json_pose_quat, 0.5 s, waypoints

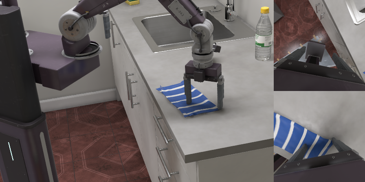R 169 -615 15, 0 -1 -100, 9 -100 1, 102. L 343 -24 128, 0 0 -100, 0 -100 0, 110. Camera -1067 -1239 787, 72 53 -46, 55 -83 -9
{"right": {"position": [0.169, -0.615, 0.015], "rotation": [0.006, 0.999, 0.045, 0.000], "gripper": 0.102}, "left": {"position": [0.343, -0.024, 0.128], "rotation": [0.001, -1.000, 0.000, 0.001], "gripper": 0.110}}

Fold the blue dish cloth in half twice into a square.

{"right": {"position": [0.170, -0.623, 0.013], "rotation": [0.010, 0.999, 0.045, 0.001]}, "left": {"position": [0.343, -0.023, 0.128]}}
